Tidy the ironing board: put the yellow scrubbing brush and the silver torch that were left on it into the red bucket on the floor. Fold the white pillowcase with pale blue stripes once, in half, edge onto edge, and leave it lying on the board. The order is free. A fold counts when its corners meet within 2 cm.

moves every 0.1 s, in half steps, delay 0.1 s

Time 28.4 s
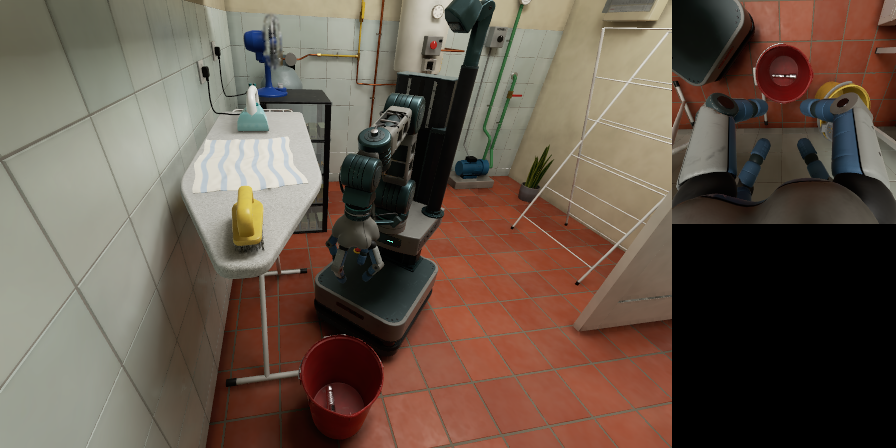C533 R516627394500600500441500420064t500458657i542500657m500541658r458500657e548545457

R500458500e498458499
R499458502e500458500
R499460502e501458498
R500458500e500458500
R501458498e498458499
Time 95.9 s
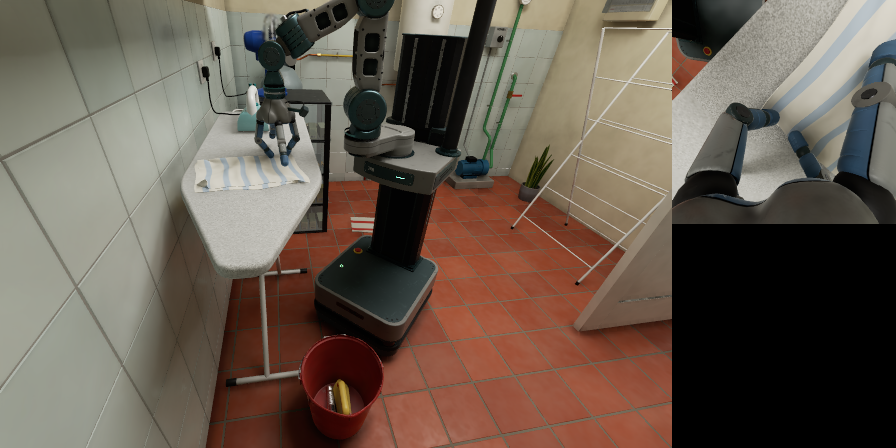C533 R459584474500600500405500470024t500478657i624500638m500522657r376500638e522484482

hold
hold
R500482500
R498464499
R490456486500494500500
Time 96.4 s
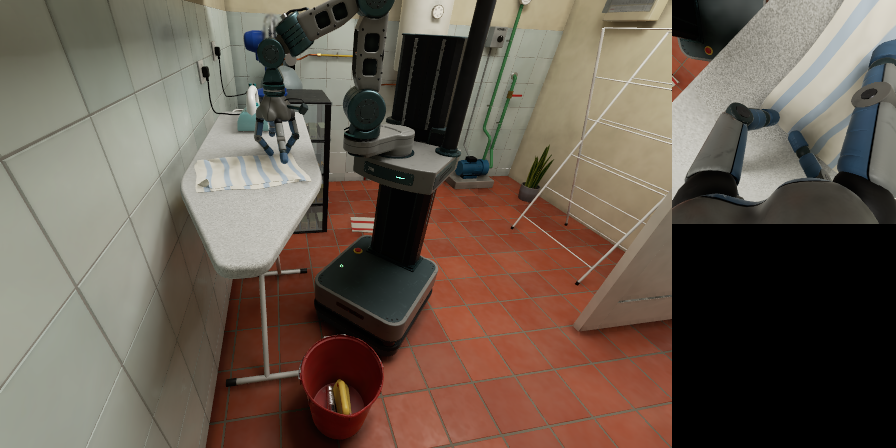C533 R459580475500600500405500470024t500478657i624500638m500522657r376500638e524484482

R480460468500488500500
R464474442500480500500
R449486421500472500500
R441494408500468500500
R441498408500466500500
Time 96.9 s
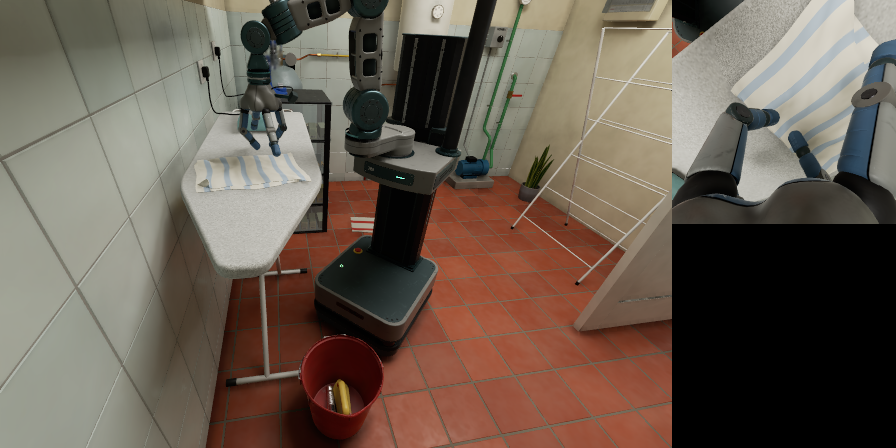C533 R450574461500600500411500454024t500478657i624500638m500522657r376500638e518484480

R445504413500468500500
R449512418499470502500
R453520423497472501500
R455524430497472501500
R460528440499478502500
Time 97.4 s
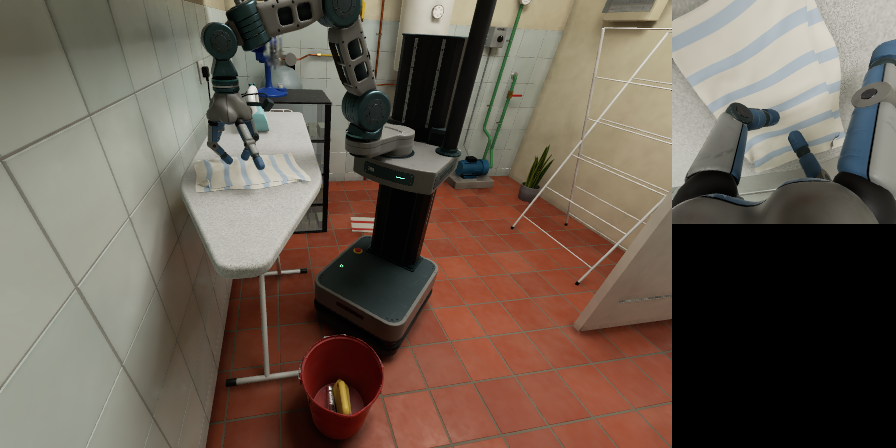C533 R437576439501600501427501431024t500478657i624500638m500522657r376500638e500489469

R469528453498484503500
R477526466498490503500
R482524476
R484516477
R485508476
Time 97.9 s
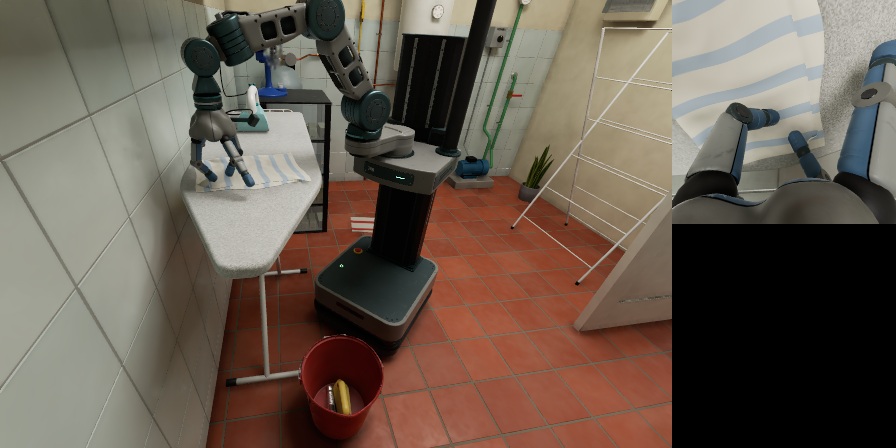C533 R429583427500600500435500424024t500478657i624500638m500522657r376500638e489497461

R486502474
R484500473
R484500473
R484500473
R484498473
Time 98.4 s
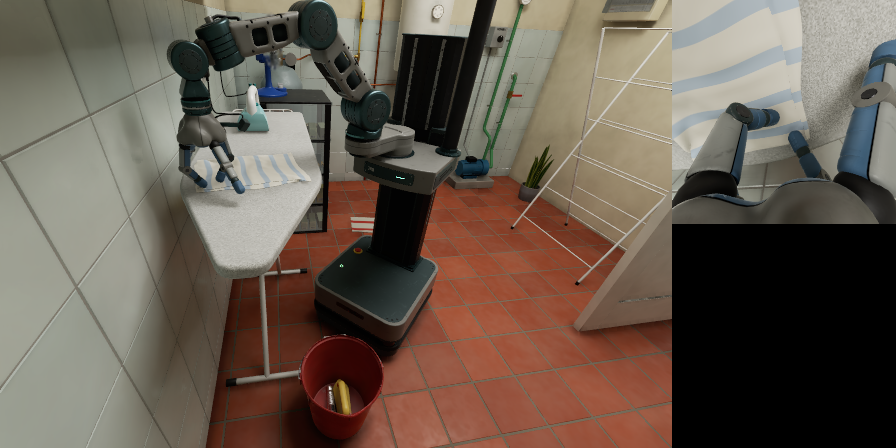C533 R426584421500600500435500424024t500478657i624500638m500522657r376500638e486501458

R485494476
R493480486
R502462494
R503456499
R503462499
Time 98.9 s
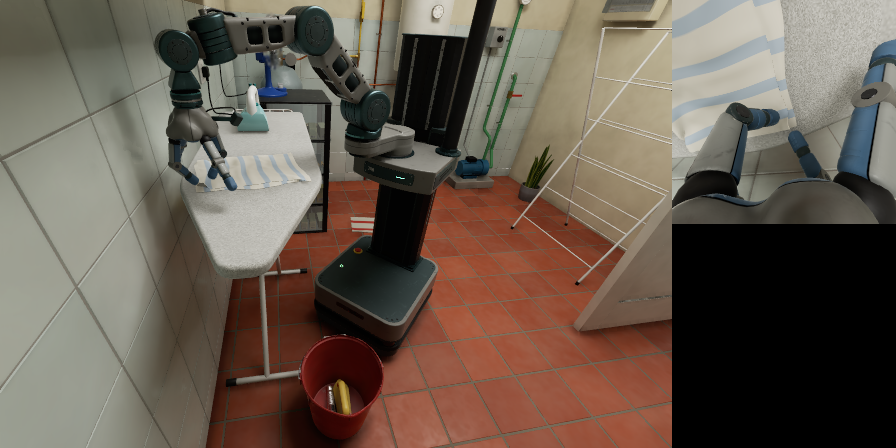C533 R424577417500600500435500424024t500478657i624500638m500522657r376500638e484503456

R502478501
hold
hold
hold
R515496503t500487500m500512500
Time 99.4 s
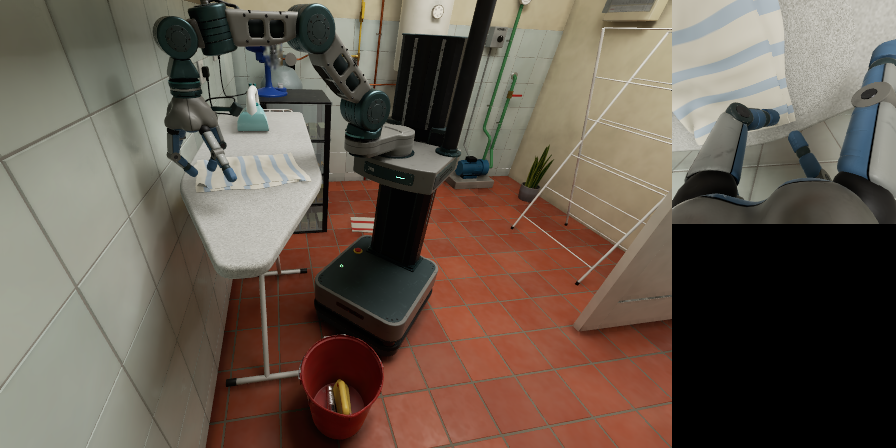C533 R424574417500600500435500424024t500478657i624500638m500522657r376500638e485503456

R532488507t500476500m500524500
R554478509t500472500m500534500
R570474513t500464500m500538500
R588472513t500461500m500540500
R596470511501500498500t500460500m500540500
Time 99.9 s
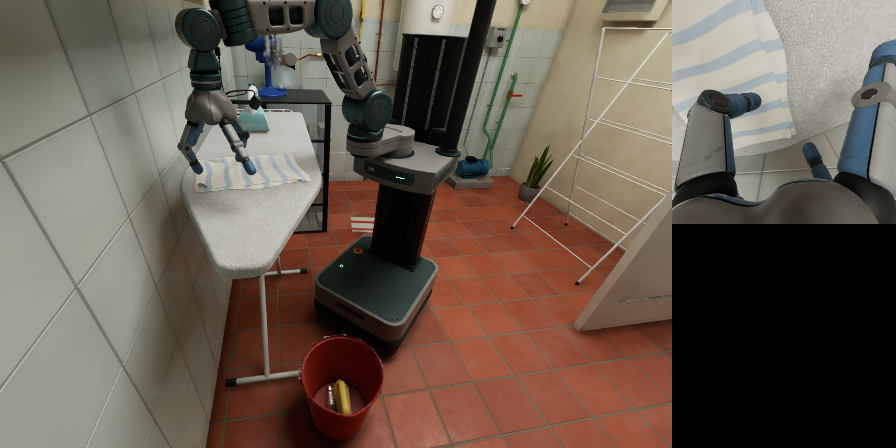C533 R439569419499600499435499424113t500433659i624500638m500565658r376500638e499492460

R603474508t500476499
R603482504t500487499e585472516
R605490498t500496499m500505499
R606494491
R605496490
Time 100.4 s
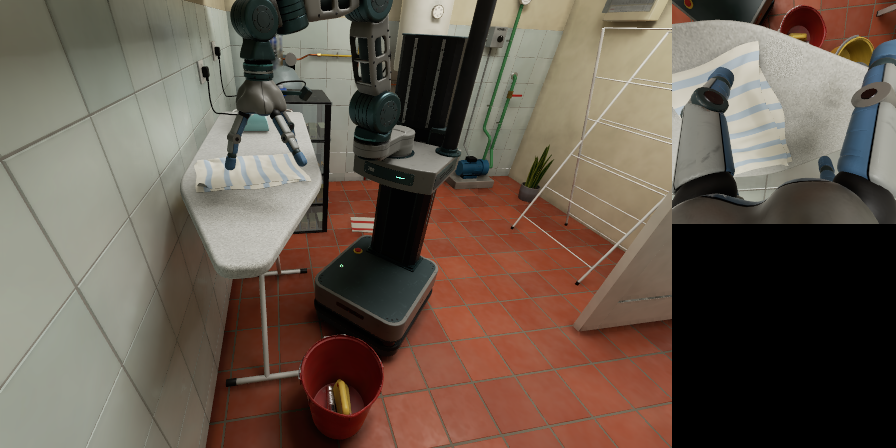C533 R467565420499600500435499424160t500407658i624500638m500593658r376500638e521485466

R605496490
R606496489
R606498489
R605498490
R605498490
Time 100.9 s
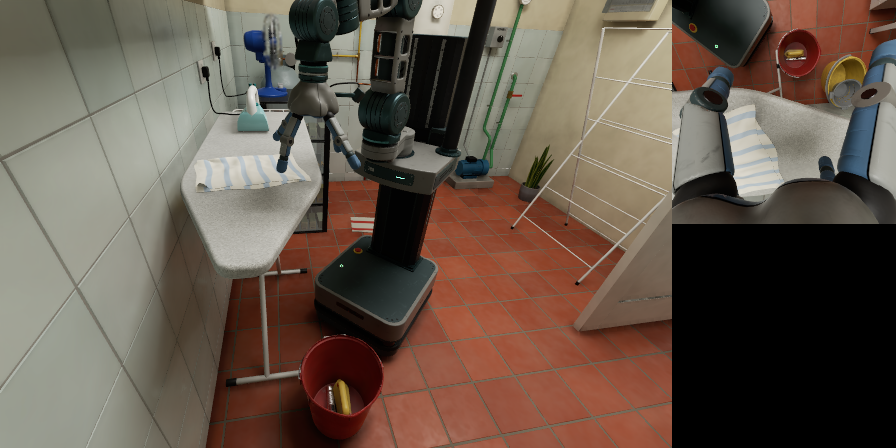C533 R495564417499600500435499424160t500407657i624500638m500593658r376500638e539484473

R605498490
R600498490
R588498491
R572498493
R551498495
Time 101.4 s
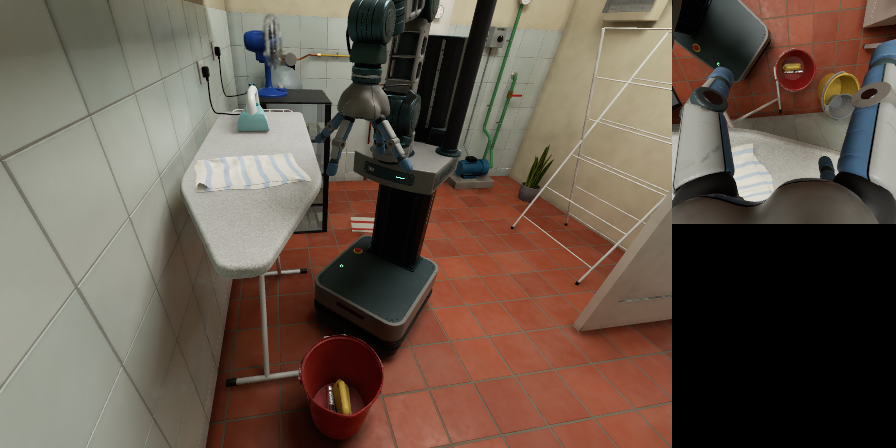C533 R520564415499600500435499424160t500407657i624500638m500593658r376500638e551485479

R533498498
R516500498
hold
hold
hold
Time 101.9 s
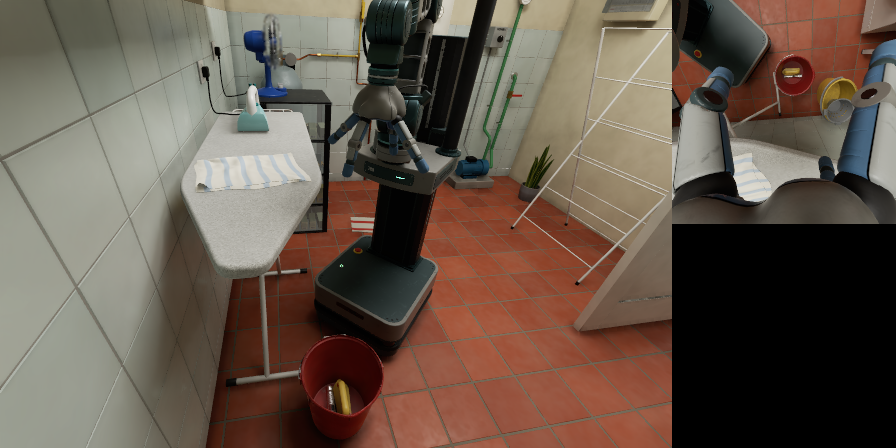C533 R524563414500600500435500424160t500407657i624500638m500593658r376500638e552485479

hold
hold
hold
hold
hold
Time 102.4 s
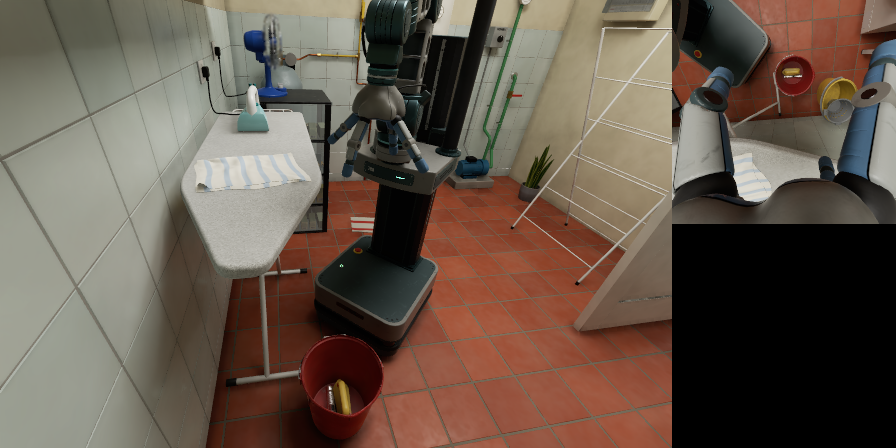C533 R524563414500600500435500424160t500407657i624500638m500593658r376500638e552485479

hold
hold
hold
hold
hold
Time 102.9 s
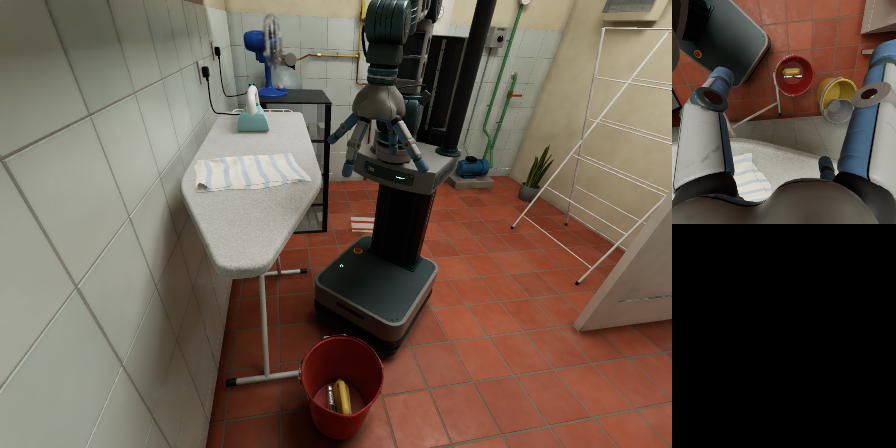C533 R524563414500600500435500424160t500407657i624500638m500593658r376500638e552485479

done
